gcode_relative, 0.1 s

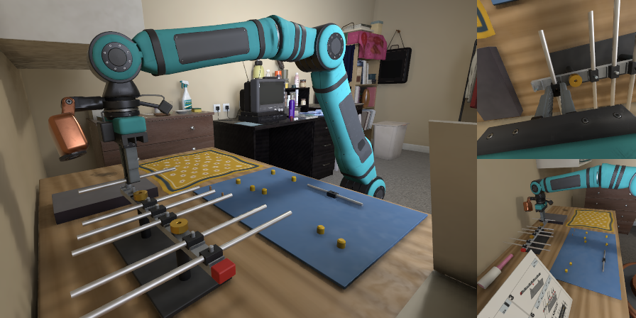R 862 -284 136, 0 0 -100, 19 98 0, 15. Base. Camera 1112 200 303, -75 -60 -27, -62 79 -3

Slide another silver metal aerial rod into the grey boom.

G91 G1 X0.2 Y0.1 Z-0.5 A0.0 B0.0 C0.0 S0.0
